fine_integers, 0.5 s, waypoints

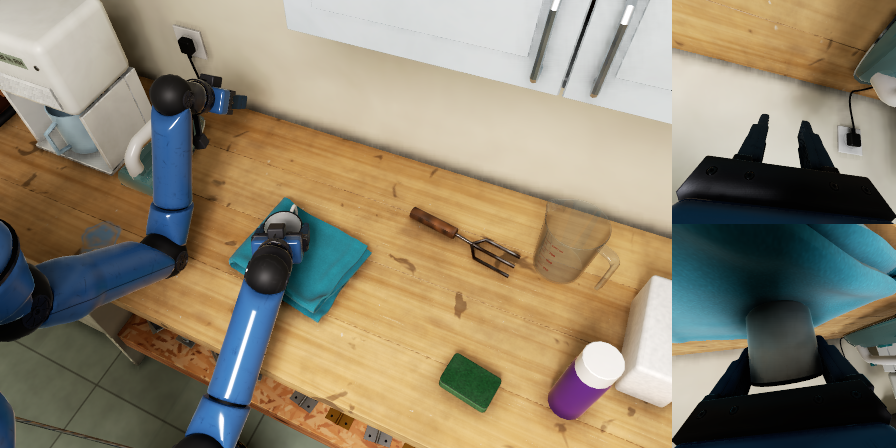R 493 400 68, 28 77 -57, -94 34 0, 81. L 470 682 210, 48 57 -67, -76 64 0, 42. Camera 434 -278 1001, 14 57 -81, 94 -33 -6
49257,39980,6790,-12962,18573,6818,8079,47014,68157,20968,-9887,21249,4387,4191

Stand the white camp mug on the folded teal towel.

49261,39993,6685,-12981,18591,6802,9379,47049,68172,20966,-9888,21250,4387,4191
